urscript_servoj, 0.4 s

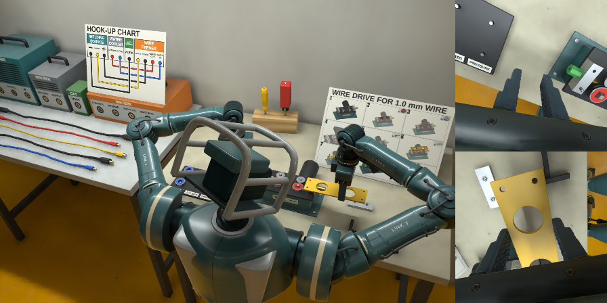R joints 115 53 -98 114 -71 96 -28, 396 -213 131, -1 0 -100, -100 2 1, 57. L joints 110 41 -91 108 -72 97 -101, 413 152 137, 0 0 -100, 20 -98 0, 27. Torso joints 295. Base. Camera -533 -292 1045, 69 35 -63, 39 -92 -8
servoj([2.0130, 0.9166, -1.7064, 1.9812, -1.2357, 1.6708, -0.4921]) # right
rq_move(122) # right
servoj([1.9127, 0.7222, -1.5856, 1.8813, -1.2591, 1.6920, -1.7615]) # left
rq_move(192) # left
set_torso([0.295])
set_base([0.000, 0.000, 0.0000])

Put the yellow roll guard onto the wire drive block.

servoj([1.9900, 0.6642, -1.6911, 1.8649, -1.2137, 1.6125, -0.3673]) # right
rq_move(144) # right
servoj([1.9132, 0.7230, -1.5850, 1.8816, -1.2582, 1.6920, -1.7616]) # left
set_base([0.000, 0.000, -0.0001])
